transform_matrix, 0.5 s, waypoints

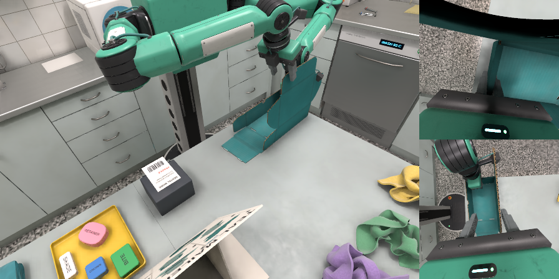R 540 76 248, -7 39 -92, 98 20 1, 56. L 477 230 22, 9 2 -100, 13 -99 0, 9. Camera 997 -459 625, -64 35 -68, 55 83 -10
right matrix: -0.189 0.980 -0.067 0.540 0.900 0.200 0.388 0.076 0.393 0.013 -0.919 0.248; gripper: 0.056
left matrix: 0.987 0.132 0.088 0.477 0.131 -0.991 0.016 0.230 0.090 -0.004 -0.996 0.022; gripper: 0.009

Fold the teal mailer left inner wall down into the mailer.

right matrix: -0.426 0.903 -0.065 0.562 0.761 0.396 0.514 0.015 0.489 0.169 -0.855 0.250; gripper: 0.052
left matrix: 0.988 0.134 0.081 0.476 0.134 -0.991 0.017 0.230 0.082 -0.006 -0.997 0.010; gripper: 0.004
